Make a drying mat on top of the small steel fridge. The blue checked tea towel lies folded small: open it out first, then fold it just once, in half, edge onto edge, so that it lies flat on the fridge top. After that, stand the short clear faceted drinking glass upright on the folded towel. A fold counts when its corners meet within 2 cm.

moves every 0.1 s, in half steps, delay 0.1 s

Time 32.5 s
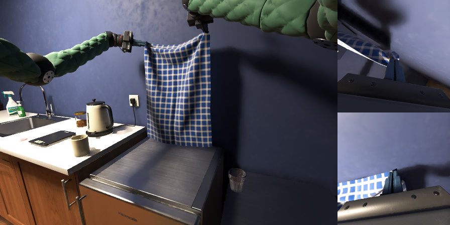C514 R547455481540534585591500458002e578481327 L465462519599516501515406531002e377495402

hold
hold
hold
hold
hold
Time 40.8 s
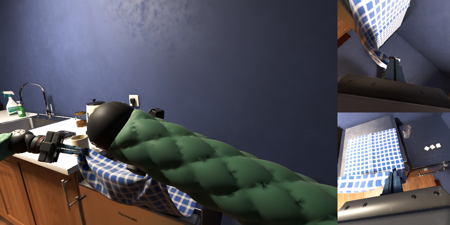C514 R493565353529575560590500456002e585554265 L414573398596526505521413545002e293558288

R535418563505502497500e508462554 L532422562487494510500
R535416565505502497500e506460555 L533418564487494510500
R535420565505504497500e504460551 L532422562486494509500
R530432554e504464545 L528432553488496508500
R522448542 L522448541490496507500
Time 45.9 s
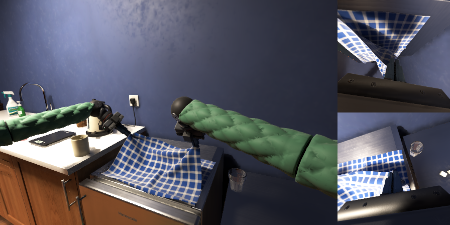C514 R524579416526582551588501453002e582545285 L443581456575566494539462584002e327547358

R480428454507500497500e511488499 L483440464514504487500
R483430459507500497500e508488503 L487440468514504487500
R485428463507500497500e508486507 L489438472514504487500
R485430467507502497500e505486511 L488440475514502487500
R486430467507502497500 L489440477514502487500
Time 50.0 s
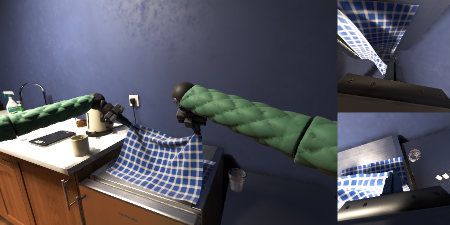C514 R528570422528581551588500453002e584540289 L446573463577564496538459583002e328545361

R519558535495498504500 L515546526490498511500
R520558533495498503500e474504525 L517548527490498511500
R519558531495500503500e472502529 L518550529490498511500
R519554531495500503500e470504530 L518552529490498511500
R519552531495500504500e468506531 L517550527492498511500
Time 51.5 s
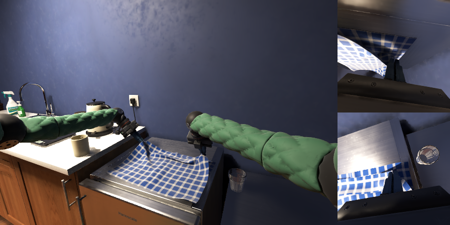C514 R538604442522588542588500453002e570544299 L455603480566574485542480589002e360544376

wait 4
R501496497
hold
hold
R503498501 L501498497
R504500505 L503500501
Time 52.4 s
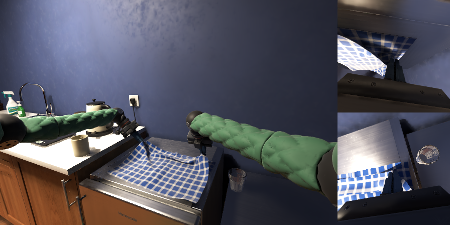C514 R538604442522588541588500453002e569544300 L455603480566574485542480589002e360544376

R506504508 L504502503499500498500
R508508512 L504504505
R510512515 L503508505499500498500
R509514514 L503510507
R507518510 L504512505499500498500
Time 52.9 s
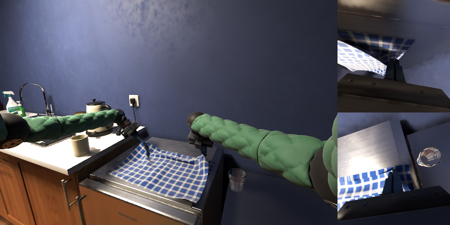C514 R539606445522588541588500453002e567543302 L456605482567573485542481589002e364544377

R506522508 L504514505
R505524506 L504514503
R504520505 L502510504500500500500
R502514504 L501508502499500498500
R501508502 L502504499
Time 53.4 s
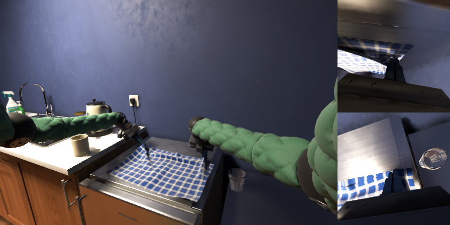C514 R541613448522588541588500453002e564544304 L457610484567572484542481589002e368544378

hold
hold
R500496496
hold
hold
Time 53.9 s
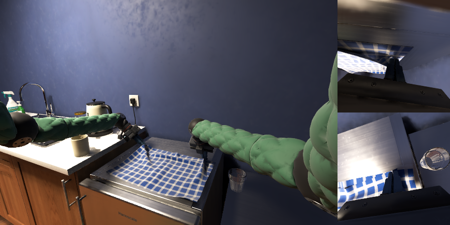C514 R541614449522588541588500453002e563545304 L457611484568571484541481589002e370544378

R501494497497504495500e480488527
R499492498494508487500e472484538
R496488497491512480500e460480550
R497488495485516474500e445480557 L499496498
R497484495484518470500e434476562
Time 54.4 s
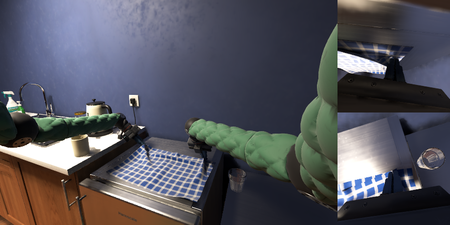C514 R541614449531588537585491449002e561542308 L457611484568572484541481589002e370544378

R495484494484518470500
R497486495484518470500
R500490496484518470500
R500496496484518470500
R499500498487516473500
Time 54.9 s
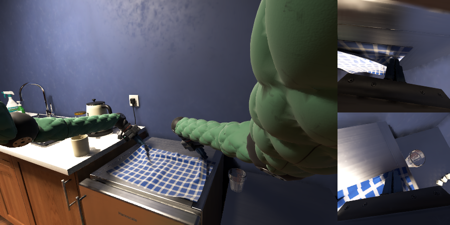C514 R540611448558580517570462440002e548537320 L457611485568571484541481589002e370544378

R500504500491512482500
R502510499496506491500
R505512497 L502494495
R504508498499500498500
hold
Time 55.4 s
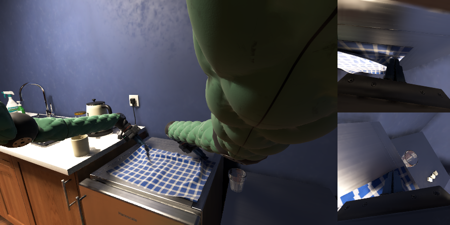C514 R540614449569572506559449437002e535535327 L457611484568571484541481589002e370544378

hold
R500498496 L499496498
hold
hold
hold
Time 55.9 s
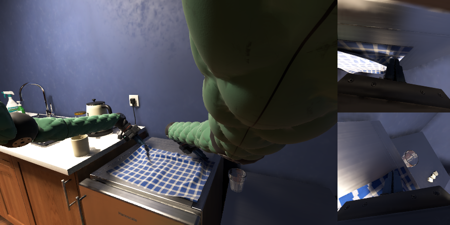C514 R540615449570571506558448437002e534535328 L457611485568571484541481589002e370544378

hold
R500496496503498505500
R501498497506494513500
R503500496511488519500
R503500496514484524500
R505500496515484526500e544510472
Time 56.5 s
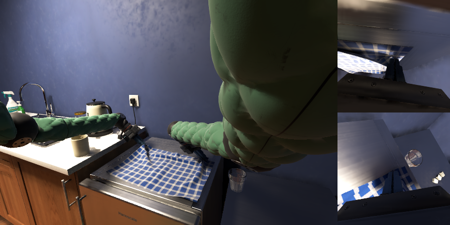C514 R540615449562577514567457439002e540537324 L457611484568571484541481589002e370544378

R503498496516484528500
R501500497516484528500
R501500497516482528500
R501500497516482528500
R503500496516484528500
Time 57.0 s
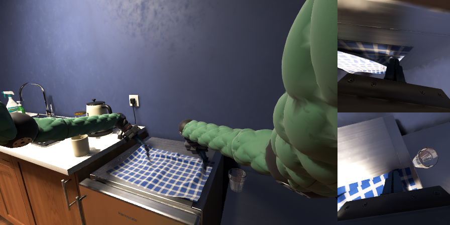C514 R541616449538587532583483446002e556541313 L457611484568571484541481589002e370544378

R503498496513486523500
R503496496508490516500
R498498496504494509500
hold
hold
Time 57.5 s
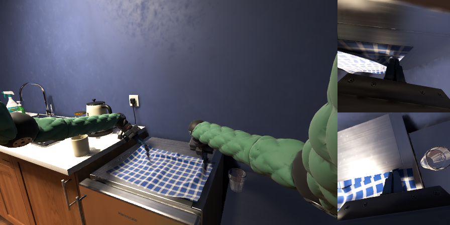C514 R541616449522588542588500453002e563545305 L457611484568571484541481589002e370544378

hold
hold
R501500497
R501504497
R501506497
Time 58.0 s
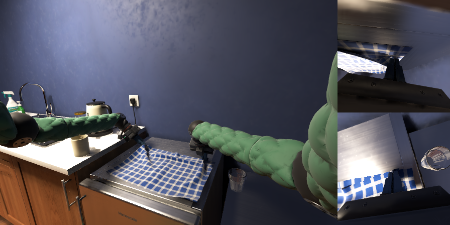C514 R541617449522588542588500453002e563545304 L457611484568571484541481589002e370544378

R501504497
R500504496
R500496496 L500494496
hold
L500496496
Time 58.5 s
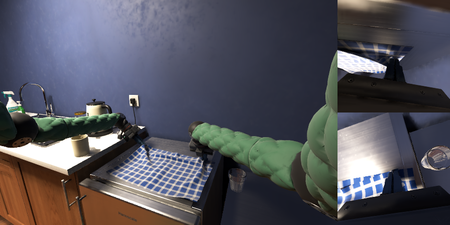C514 R541617449522588542588500453002e562545304 L457611484568571484541481589002e370544378

hold
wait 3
R501498497
R505498497500500500511
R508498494
R512498492500500500513
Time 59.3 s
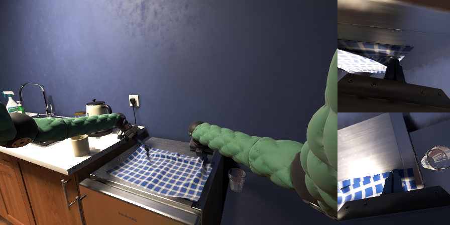C514 R541617449522588542588500453010e562545304 L457611484568571484541481589002e369544378

R511498490
R511496490500500500509
R509496491
R510498493500500500510
R510498493
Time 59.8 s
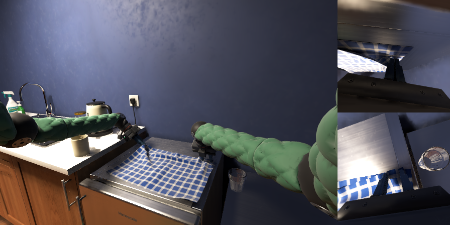C514 R544617447522588541588500453032e564546303 L457611484568571484541481589002e369544378

R510498493
hold
hold
hold
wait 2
L502496499
